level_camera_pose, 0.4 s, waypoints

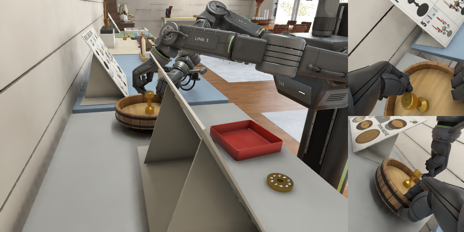R -16 314 844, -19 95 -25, -58 -31 -75, 7, tips 11 26 105, 18 45 106, 4 47 104, -10 49 102, -22 56 92. L -93 258 772, 0 100 0, 100 0 -10, 0, tips 28 -61 87, 17 -37 101, 5 -40 101, -8 -36 47, -18 -35 42. Base. Camera 366, 0 41 91, 100 -1 0
R496579461481595475442469425007t500500500i500500500m500500500r500500500l500500500 L477564443500600500600500490000t500500500i500500500m500500500r500500500l500500500 B500500500

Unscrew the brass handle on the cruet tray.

R496578461481595475442469425014t500497500i500504500m500504500r500504500l500504500 L477564443499600501600501490000t493488490i495521486m499518486l501501501
